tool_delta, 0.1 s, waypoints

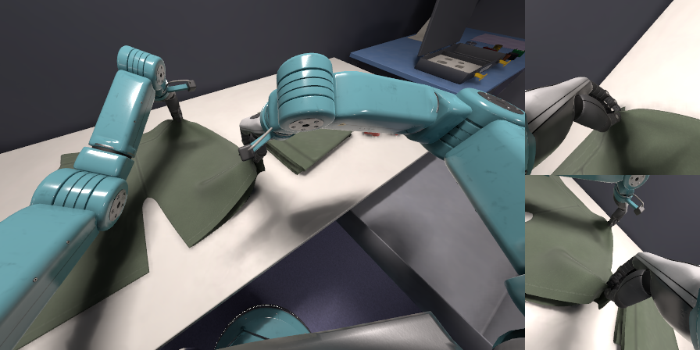R -17 302 289, -1 100 2, -51 -2 86, 0, tips 15 43 121, 20 58 124, 4 57 124. L -282 347 510, -1 100 2, 40 2 -91, 0, tips 17 -44 121, 23 -58 125, 4 -57 124. Base. Head -8 52. Camera 1201, 0 79 61, 100 0 0

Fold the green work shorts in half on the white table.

R518500467500500494500t503519491i500484493m501494497 L495501488500500499500t501480491i498517493m500505498 B501500500 E502500
